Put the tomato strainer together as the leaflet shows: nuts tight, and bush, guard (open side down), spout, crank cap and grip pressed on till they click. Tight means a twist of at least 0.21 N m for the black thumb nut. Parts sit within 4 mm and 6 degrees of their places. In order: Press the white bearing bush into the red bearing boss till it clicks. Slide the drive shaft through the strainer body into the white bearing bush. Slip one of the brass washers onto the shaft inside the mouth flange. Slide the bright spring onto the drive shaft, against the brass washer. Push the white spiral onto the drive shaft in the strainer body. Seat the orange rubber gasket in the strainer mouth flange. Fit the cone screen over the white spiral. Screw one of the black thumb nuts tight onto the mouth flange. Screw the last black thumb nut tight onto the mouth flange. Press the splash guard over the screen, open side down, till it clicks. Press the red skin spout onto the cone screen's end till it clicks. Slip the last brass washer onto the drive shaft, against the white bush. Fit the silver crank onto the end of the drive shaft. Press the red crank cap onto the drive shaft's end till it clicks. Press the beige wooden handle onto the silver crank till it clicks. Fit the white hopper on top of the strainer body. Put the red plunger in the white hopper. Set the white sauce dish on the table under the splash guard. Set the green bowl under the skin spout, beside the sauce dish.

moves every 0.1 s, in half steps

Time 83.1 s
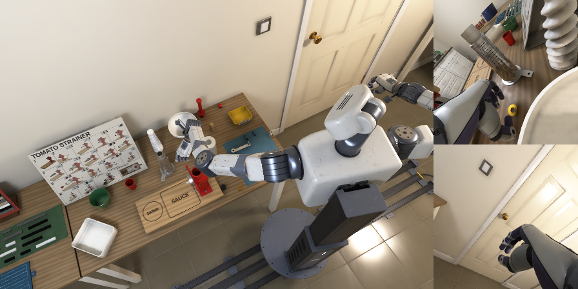C559 R671786490486593535466462586008t515535625i523559625m506559625r490540566l478539560e731731386 L429861444500600500559500581024t516480606i516426607m506456574r490460566l478461559e472781394

L497546499500492500500
L497540499
L500524500
hold
hold
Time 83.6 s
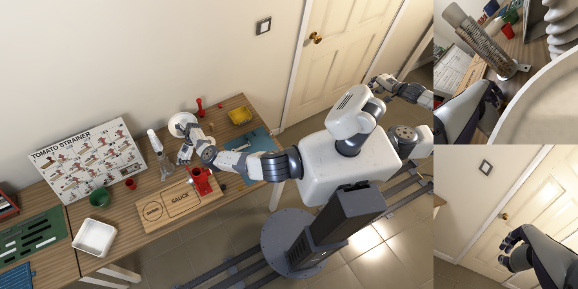C559 R671786490486593535466462586008t515535625i523559625m506559625r490540566l478539560e731731386 L429868444500600500556500583024t516480606i517426607m506456574r490460566l478461559e477783399

hold
Li500500501
hold
Lt500495500i500504501
Lt501489500i501511501
Lt501489500i501511501
Lt501492500i501510501
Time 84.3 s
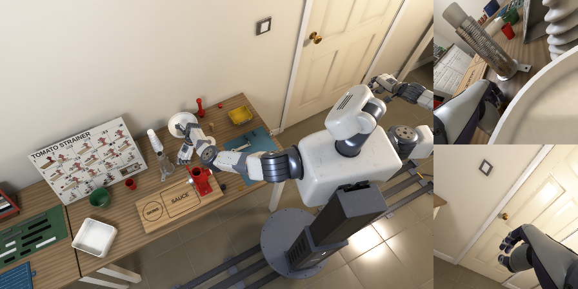C559 R671786490486593535466462586008t515535625i523559625m506559625r490540566l478539560e731731386 L429868444500600500556500583011t517472607i517434608m506456574r490460566l478461559e477783399

Lt500499500i500501500
Lt500503498i501502498m500500498r500500499l501500499
Lt500502498i501503498m500500497r500500497l501500497
Lt500500499i501505499m500500497
L500498500t500497500m500500497r500500497l501500497
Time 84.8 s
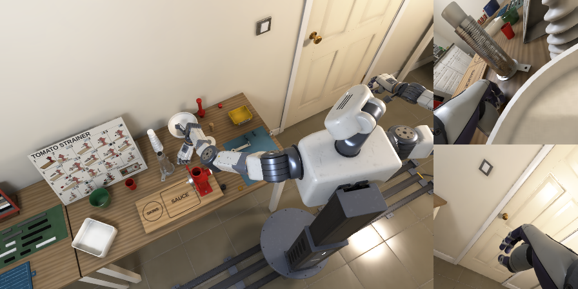C559 R671786490486593535466462586008t515535625i523559625m506559625r490540566l478539560e731731386 L429868444500600500556500583012t517474606i518436607m506456572r490460564l479461557e477783399

L500490500m500500497r500500497l500500498
L500482500t500497499m500500497r500500497l500500498
L499476498m500500497r500500497l500499498
L501468497501500497500m500500497
L499450494506500495500
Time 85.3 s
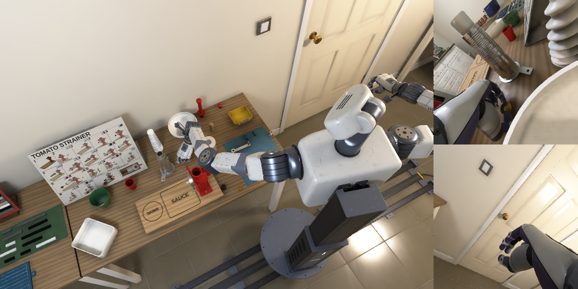C559 R671786490486593535466462586008t515535625i523559625m506559625r490540566l478539560e731731386 L429864444500600500556500583011t517472607i518436608m506456567r490460560l479460554e474782396

L500430487519498484500t500499498i500505498m500499498r500499498l500499499
L499414471534498469500
L498410461545500456500e429438368
L494418454549502452500m500500499r499499499l500499499
L490434449549502452500
